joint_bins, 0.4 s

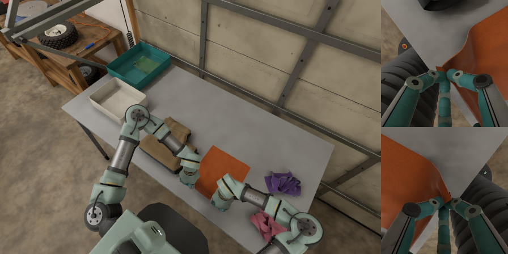R joints 100 27 -107 121 -110 89 66, 377 -87 909, -8 0 -100, -100 0 8, 2, tips 0 -9 148, 5 5 148, -10 4 148. L joints 111 24 -121 122 -99 72 68, 378 95 909, -9 0 -100, 100 0 -9, 0, tips 0 13 146, 4 -3 146, -6 -2 146. Torso joints 343. Base. Camera 88 -130 1959, 45 33 -83, 58 -81 0

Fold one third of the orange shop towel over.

132 125 128 97 147 137 93 0 128 128 128 128 128 128 128 128 128 129 127 130 98 150 142 87 0 128 128 128 128 128 128 128 128 128 128 128 128 128
